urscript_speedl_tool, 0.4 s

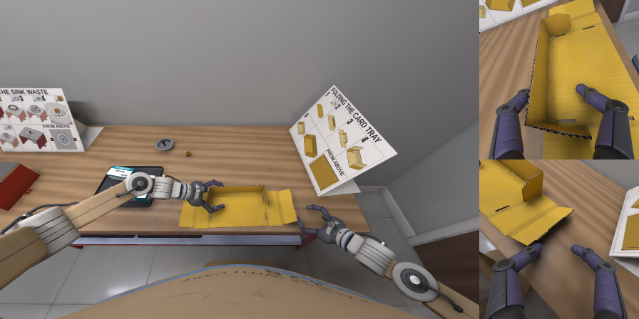R 249 624 230, -41 59 70, 76 -21 62, 46, tips 0 -35 146, 0 27 147. L -72 625 298, 77 62 17, 3 23 -97, 57, tips 0 35 144, 0 -38 147. Base. Head 0 52. Camera 648, 0 78 62, 100 0 0

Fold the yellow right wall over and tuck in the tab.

speedl(in_tool([0.047, -0.076, 0.035, 0.00, 0.01, -0.16]), a=5) # right
rq_move(252) # right
set_thumb([0.000, 0.043, -0.012]) # right
set_index([0.000, -0.068, -0.025]) # right
speedl(in_tool([0.000, 0.000, 0.000, 0.00, 0.00, 0.00]), a=5) # left
rq_move(135) # left
set_thumb([0.000, 0.000, 0.000]) # left
set_index([0.000, 0.000, 0.000]) # left
set_base([0.000, 0.000, 0.000])
set_head([0.00, 0.00])
